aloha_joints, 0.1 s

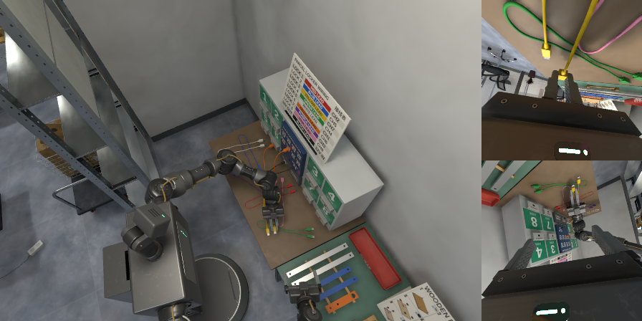R joints 79 56 -81 109 -40 16 70, 541 -172 319, 18 80 -57, -98 22 0, 110. L joints 60 30 -84 70 -55 17 25, 527 121 56, -13 -66 -74, 98 -19 0, 15. Torso joints 844. Base. Camera 378 -339 1643, 5 50 -86, 96 -26 -10
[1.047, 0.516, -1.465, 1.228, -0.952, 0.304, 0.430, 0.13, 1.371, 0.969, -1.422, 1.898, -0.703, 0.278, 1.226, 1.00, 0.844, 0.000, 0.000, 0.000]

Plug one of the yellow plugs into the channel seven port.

[1.029, 0.605, -1.387, 1.370, -0.940, 0.223, 0.563, 0.00, 1.372, 0.969, -1.422, 1.900, -0.704, 0.276, 1.227, 1.00, 0.844, 0.000, 0.000, 0.000]
